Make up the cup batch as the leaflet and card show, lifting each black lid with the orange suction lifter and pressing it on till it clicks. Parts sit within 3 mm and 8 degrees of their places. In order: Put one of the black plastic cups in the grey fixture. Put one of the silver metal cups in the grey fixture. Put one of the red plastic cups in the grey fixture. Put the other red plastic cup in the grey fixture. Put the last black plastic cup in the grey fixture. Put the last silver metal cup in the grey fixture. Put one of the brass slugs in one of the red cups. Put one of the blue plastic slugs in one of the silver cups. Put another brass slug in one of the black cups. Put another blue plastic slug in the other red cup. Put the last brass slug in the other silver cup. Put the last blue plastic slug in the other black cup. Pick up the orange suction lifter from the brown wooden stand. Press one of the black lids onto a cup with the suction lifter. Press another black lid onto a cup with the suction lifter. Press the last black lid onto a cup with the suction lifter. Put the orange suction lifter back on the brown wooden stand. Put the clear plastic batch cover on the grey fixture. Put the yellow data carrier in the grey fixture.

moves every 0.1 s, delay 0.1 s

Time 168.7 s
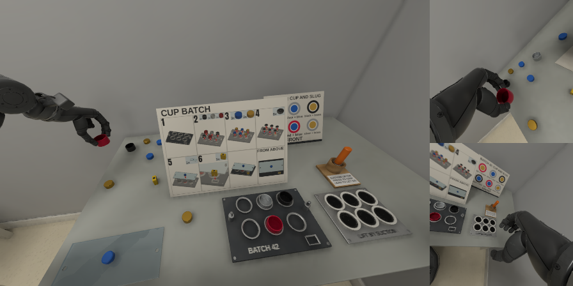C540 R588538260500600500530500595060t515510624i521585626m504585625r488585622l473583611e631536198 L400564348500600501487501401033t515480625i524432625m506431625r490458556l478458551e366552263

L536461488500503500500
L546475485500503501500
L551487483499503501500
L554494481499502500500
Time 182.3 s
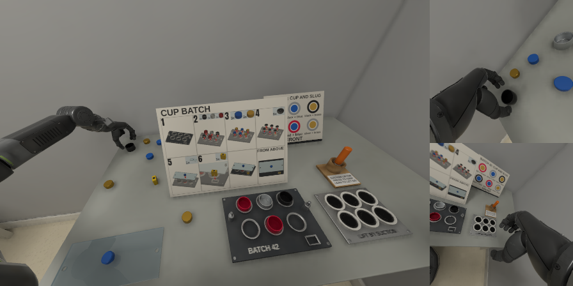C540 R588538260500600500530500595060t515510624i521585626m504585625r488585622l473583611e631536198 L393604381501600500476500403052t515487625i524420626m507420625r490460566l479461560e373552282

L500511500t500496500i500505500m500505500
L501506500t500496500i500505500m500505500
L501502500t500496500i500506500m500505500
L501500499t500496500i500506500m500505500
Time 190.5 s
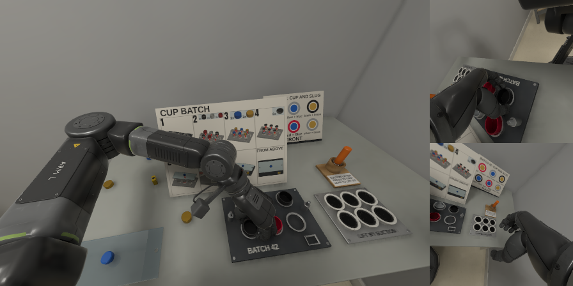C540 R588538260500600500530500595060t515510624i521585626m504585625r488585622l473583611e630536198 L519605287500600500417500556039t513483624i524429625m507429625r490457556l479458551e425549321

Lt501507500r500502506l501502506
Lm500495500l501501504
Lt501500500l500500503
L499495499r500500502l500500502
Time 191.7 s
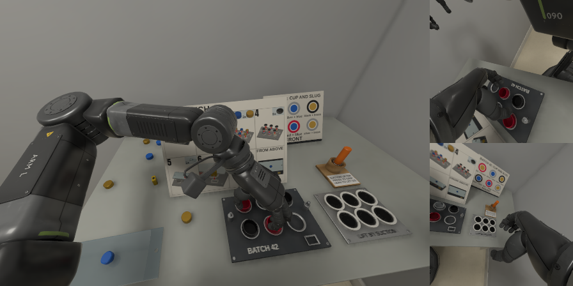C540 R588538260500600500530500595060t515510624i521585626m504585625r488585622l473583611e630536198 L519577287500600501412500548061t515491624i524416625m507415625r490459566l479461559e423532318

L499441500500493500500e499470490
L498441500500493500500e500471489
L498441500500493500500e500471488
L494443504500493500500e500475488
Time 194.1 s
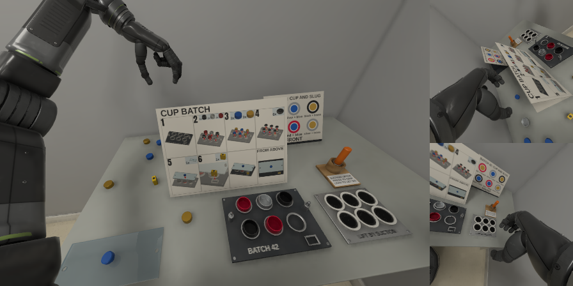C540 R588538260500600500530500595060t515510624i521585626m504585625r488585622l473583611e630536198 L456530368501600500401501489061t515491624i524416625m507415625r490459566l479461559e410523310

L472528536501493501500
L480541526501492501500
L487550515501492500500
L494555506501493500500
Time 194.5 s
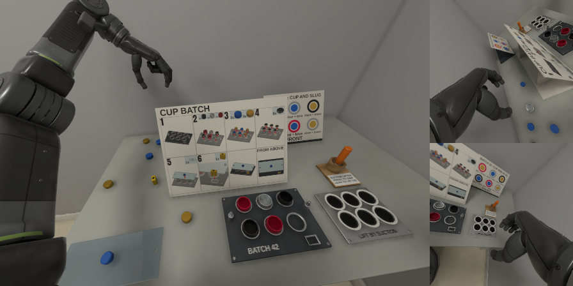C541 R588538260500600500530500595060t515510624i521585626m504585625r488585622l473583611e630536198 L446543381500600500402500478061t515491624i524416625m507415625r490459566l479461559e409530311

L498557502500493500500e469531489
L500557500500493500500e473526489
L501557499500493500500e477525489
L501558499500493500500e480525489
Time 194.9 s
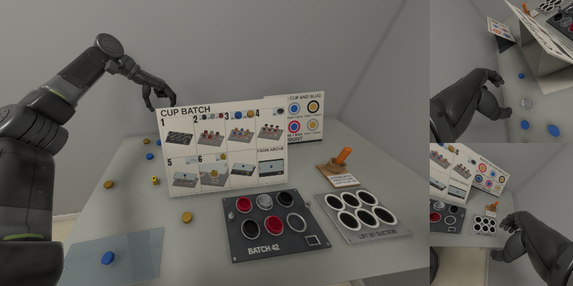C540 R588538260500600500530500595060t515510624i521585626m504585625r488585622l473583611e631536198 L445566383500600500405500469061t515491624i524416625m507415625r490459566l479461559e398541308

L500556499501493499500e483523491
L499552499500493499500e486520490
L500545499501494499500
L500536499500495500500
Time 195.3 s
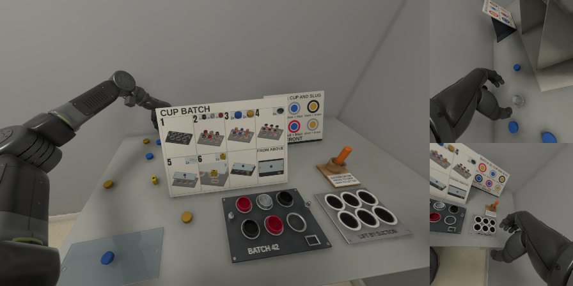C541 R588538260500600500530500595060t515510624i521585626m504585625r488585622l473583611e631536198 L445589383500600500408500460061t515491624i524416625m507415625r490459566l479461559e392550305

L500526499
L500515499
L500507499501499500500
L500502499
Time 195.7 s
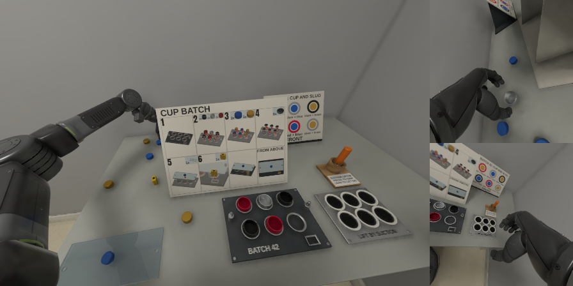C541 R588538260500600500530500595060t515510624i521585626m504585625r488585622l473583611e631536198 L445599383500600500410500457061t515491624i524416625m507415625r490459566l479461559e391553304

hold
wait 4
L501498499
hold
hold
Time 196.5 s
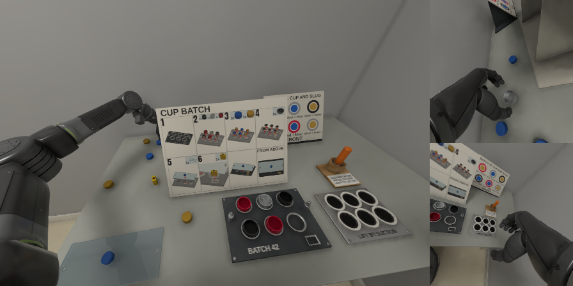C540 R588538260500600500530500595060t515510624i521585626m504585625r488585622l473583611e631536198 L445600383500600501410500456061t515491624i524416625m507415625r490459566l479461559e391553304

hold
L501505498t500494500i499505500m500505500
L501511498
L500516499499500500500t500494500i500505500m500505500
L500515499t500496500i500505500m500505500
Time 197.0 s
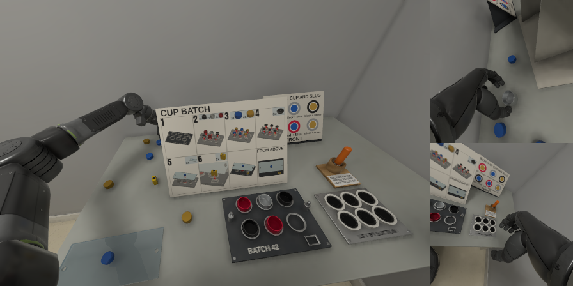C540 R588538260500600500530500595060t515510624i521585626m504585625r488585622l473583611e631536198 L446603382500600500410500456051t515486624i523420625m507419625r490459566l479461559e391554304

L500512499t500496500i500505500m500505500
L500506499i500505500m500505500
L500502499t500496500i500505500m500504500
Li500505500m500504500
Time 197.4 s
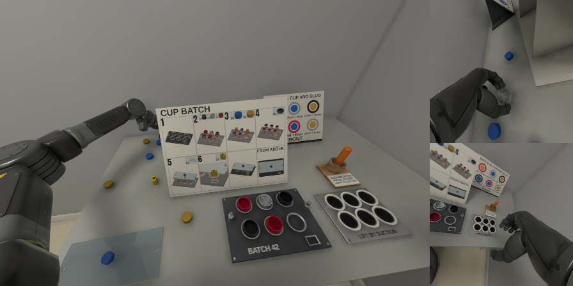C541 R588538260500600500530500595060t515510624i521585626m504585625r488585622l473583611e631536198 L446607382500600500410500456041t515482624i524426625m507426625r490459566l479461559e391556304

Lt500496500i500505500m500504500
Li500505500m500504500
Lt500501500i500499500m500501500
Lt500496500i500501500
Lt501491499i499503499m500502499r500500498l500500498
L500498500t501488498i499506499m499504499r500500497
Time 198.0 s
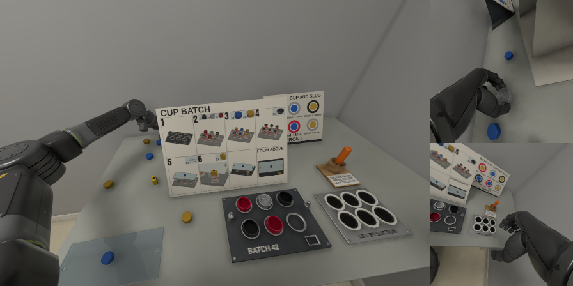C540 R588538260500600500530500595060t515510624i521585626m504585625r488585622l473583611e631536198 L446607382500600500410500456036t515480624i524430626m507429625r490459566l479461559e391556304

L500491500m499505498l501500497
L500482499500501500500t500489498i499507498m500507498r500500497
L500469499500502500500r500500497l501499498e501487501
L499459499500504500500m500506499l500500498
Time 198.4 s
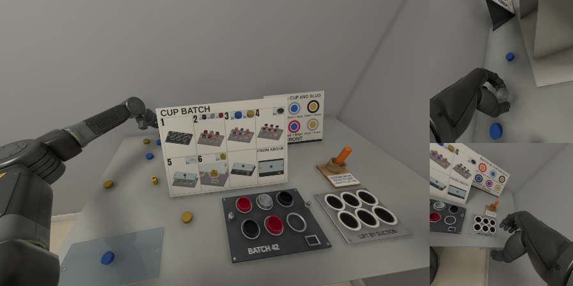C541 R588538260500600500530500595060t515510624i521585626m504585625r488585622l473583611e631536198 L446603382500600500410500457034t515479624i523431625m506430625r490459562l479460556e392553304

L500449499500505500500i500506499r500500497l500500498
L500443499500505500500
L500440499500505500500r500499497l500499498
L500440499500505500500e514475508
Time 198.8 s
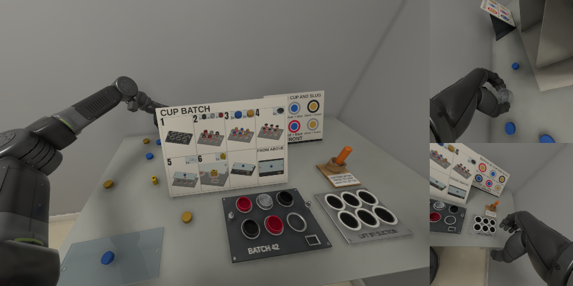C541 R588538260500600500530500595060t515510624i521585626m504585625r488585622l473583611e631536198 L445582382500600500407500462033t515479624i524431625m506430625r490459559l479460554e395546306

L500441499500506500500
L500440499500506500500r500499498l500499498
L501441499500505501500
L502440498500505501500
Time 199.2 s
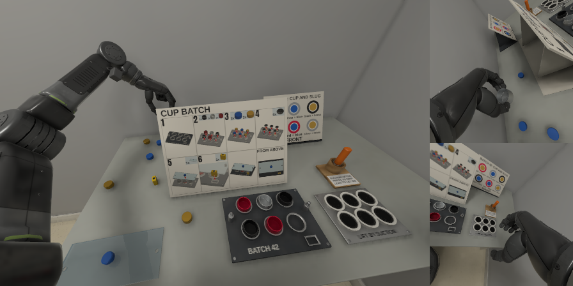C540 R588538261500600500530500595060t515510624i521585626m504585625r488585622l473583611e631536198 L446559383501600500405501470033t515479624i524431625m506430625r490458556l478459551e403536310

L506442494500506500500
L512445488500506500500e528466502
L523454479500505501500
L532464471500505501500
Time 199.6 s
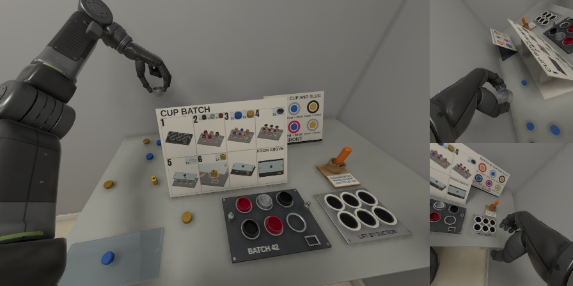C540 R588538260500600500530500595060t515510624i521585626m504585625r488585622l473583611e630536198 L449536380500600500403500477033t515479624i524431625m506430625r490458556l478458551e413523311

L539479465500506500500
L542490463500506500500
L543497462500505500500
L544499461500505499500e493501497
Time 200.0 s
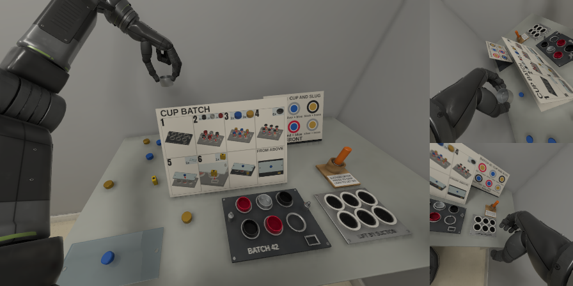C540 R588538260500600500530500595060t515510624i521585626m504585625r488585622l473583611e630536198 L465529366499600500401499485033t515479624i524431625m506430625r490458556l478458551e410523310

L545500461499505499500e497498497
L545499461499506499500
L545498461500506499500
L544499461500505499500t502488498i498506499r500499500
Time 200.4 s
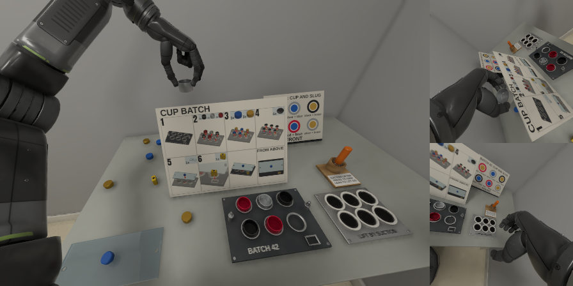C540 R588538260500600500530500595060t515510624i521585626m504585625r488585622l473583611e630536198 L483529350500600500400500493033t515479624i524431625m506430625r490458556l478458551e411522309

L544499461500505499500e514493504
L544499460500506500500e516491503
L544499461500506500500e519490503
L544499461499505499500e522490504
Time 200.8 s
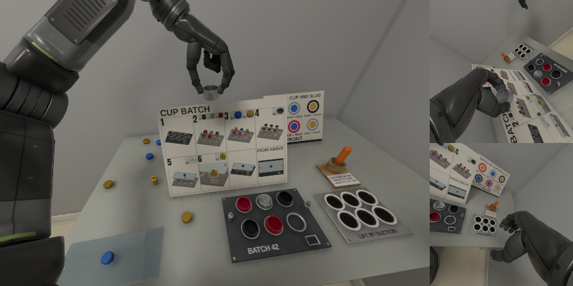C540 R588538260500600500530500595060t515510624i521585626m504585625r488585622l473583611e630536198 L501529334499600501400499500033t516479624i523431626m506430625r490457556l478458551e417519311

L543499462499505499500e525490504
L543499461500506499500e528489503
L544499461500506500500e531489502
L543499462500505500500e533489501
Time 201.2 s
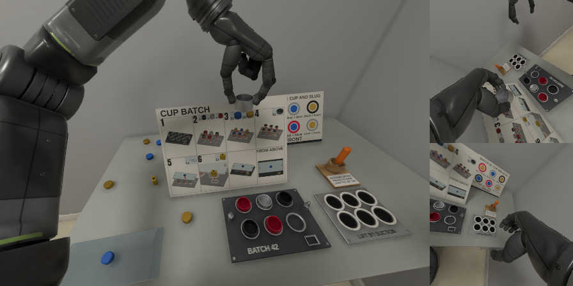C540 R588538260500600500530500595060t515510624i521585626m504585625r488585622l473583611e630536198 L519529319500600500400500508033t516479624i523431626m506430625r490457556l478458551e428514312

L543498462500505499500t500489498e535488499
L540499464500505499500e533490498
L525499476e523493498
L509499490e509497499
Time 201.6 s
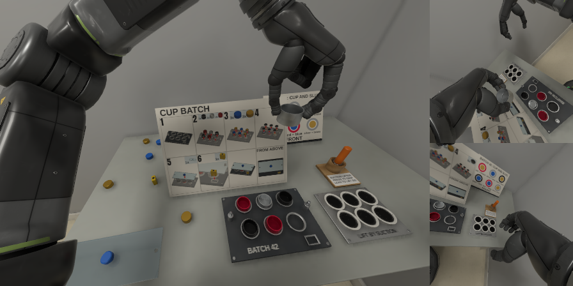C540 R588538260500600500530500595060t515510624i521585626m504585625r488585622l473583611e630536198 L536529304500600500401500515033t515479624i523431626m506430625r490457556l478458551e441510311

Le501500500
hold
hold
hold
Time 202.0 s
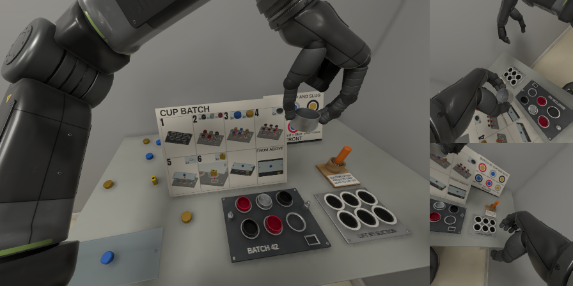C541 R588538260500600500530500595060t515510624i521585626m504585625r488585622l473583611e630536198 L537529303500600500401500515033t515479624i523431626m506430625r490457556l478458551e441510311

L516504485500503500500
L531511472500505500500
L536525468500506500500e531500499
L528537474500505500500
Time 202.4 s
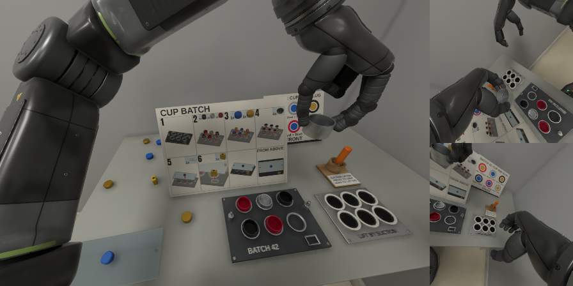C540 R588538260500600500530500595060t515510624i521585626m504585625r488585622l473583611e630536198 L545532296500600500402500520033t515479624i523431626m506430625r490457556l478458551e450510311

L516548484500505499500
L506554492500505499500t499489498i500506499
L501557498500506499500e500525513
L500558499500506500500
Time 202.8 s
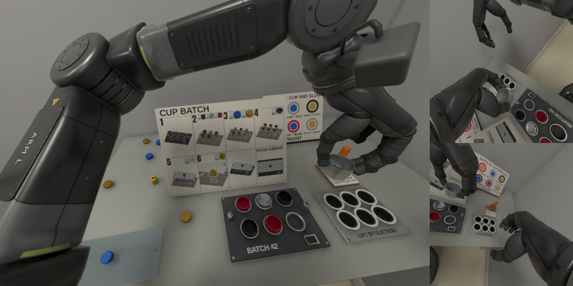C540 R588538260500600500530500595060t515510624i521585626m504585625r488585622l473583611e630536198 L551552290500600500404500527033t514479624i524431626m506430625r490457556l478458551e453518315

L499557499500505500500
L499558499500505500500
L499557500500505499500e502531510
L498555500500505499500t501492499i499504499m501505498e502529508
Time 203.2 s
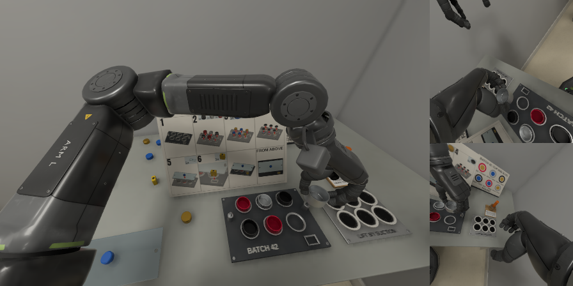C540 R588538260500600500530500595060t515510624i521585626m504585625r488585622l473583611e630536198 L551576290500600500406500534033t514479624i524431626m506430625r490457556l478458551e454530320

L498549500500505500500e503525506
L499541499500504500500t502492499
L499531499500503500500m500504499
L499521499
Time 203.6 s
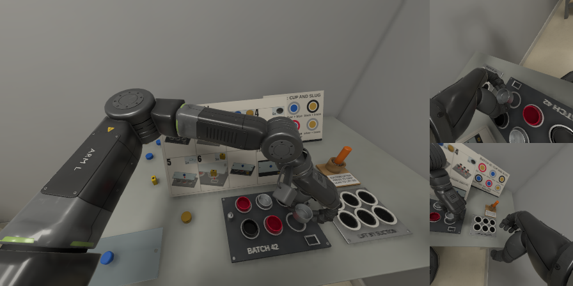C541 R588538260500600500530500595060t515510624i521585626m504585625r488585622l473583611e630536198 L551595290500600500408500540034t514480624i524432626m507430625r490457556l478458551e455540322

L499511499
hold
hold
L499499500t501490498
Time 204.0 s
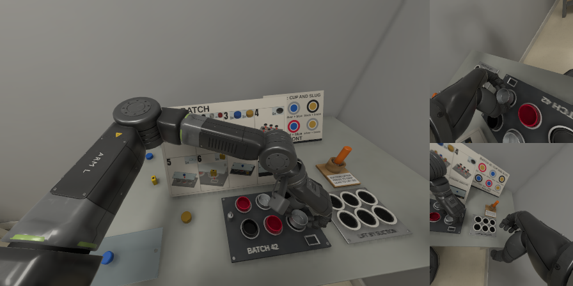C541 R588538260500600500530500595060t515510624i521585626m504585625r488585622l473583611e630536198 L551600290500600500409500541034t515480624i524431626m507430625r490457556l478458551e455542322

hold
hold
Lt501490498i499505499m500505498
hold
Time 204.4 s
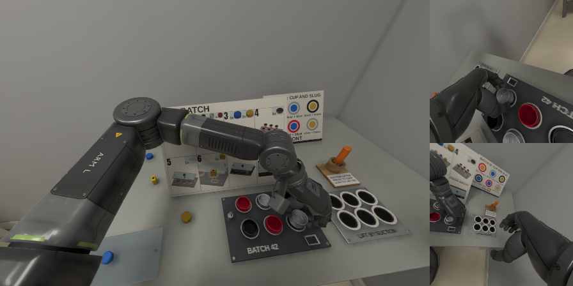C541 R588538260500600500530500595060t515510624i521585626m504585625r488585622l473583611e630536198 L551600290500600500409500541034t515479624i524431626m507430625r490457556l478458551e455542322

hold
L498499499t501489498
hold
hold
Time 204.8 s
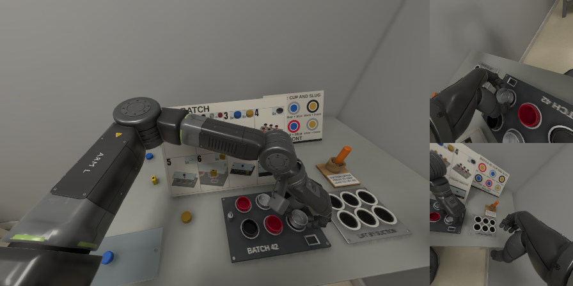C541 R588538260500600500530500595060t515510624i521585626m504585625r488585622l473583611e630536198 L551600290500600500409500541034t515479624i524431626m507430625r490457556l478458551e455542322

hold
L499502500t502481496i499509498m499509498r499500501l500500501
L499505500t503472492i498514496m499513495
L499508500t503471491m499514495
L499508499i498515496m499515495r500500499l501500500
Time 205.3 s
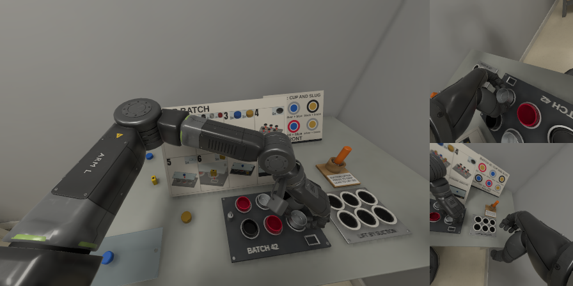C541 R588538260500600500530500595060t515510624i521585626m504585625r488585622l473583611e630536198 L551602290500600500409500541032t515478624i523432625m506430625r489457557l478458552e455543322

L499507499l501500499
L499505499m500515495
L499503500
hold
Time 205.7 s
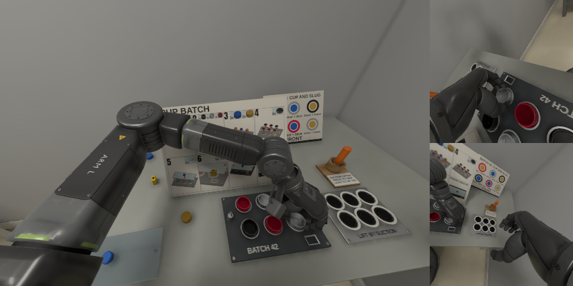C540 R588538260500600500530500595060t515510624i521585626m504585625r488585622l473583611e630536198 L551604290500600499409500541032t515478624i524432626m506430625r490457556l478458551e456544322

hold
L499500500t501485497i499507498m500508498
Lt500499500i499500500m499500500
Lt500501500i500499500m500499500
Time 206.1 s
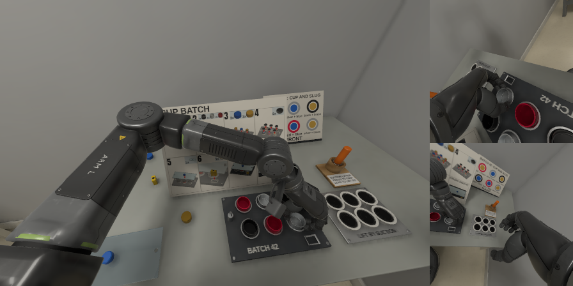C540 R588538260500600500530500595060t515510624i521585626m504585625r488585622l473583611e630536198 L551604290500600499409500541033t515479624i524432625m506430625r490457556l478458551e456545322

Lt500501500i500498500m500498500
L498499499t500501500i500498500m500497500
L498498499t500502500i500497500m500497500
L499492499t500507500i500491500m500491500r500500503l500501503
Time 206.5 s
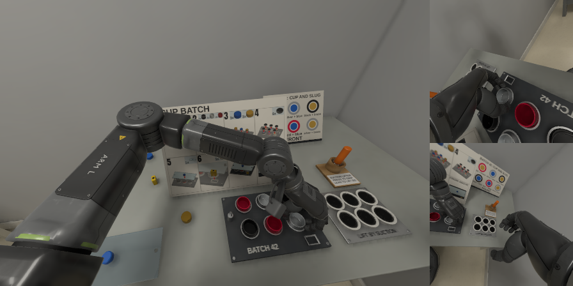C541 R588538260500600500530500595060t515510624i521585626m504585625r488585622l473583611e630536198 L551604290500600500409500541038t515481625i524429626m506427625r490457556l478458551e455544322

L499485500t500506500i500491500m500490500r500501504e501488498
L499476500m500494500r500502507l501502506e499485498
L499471499t500501500m500499500e499485498
L499474499r500500503l500500503
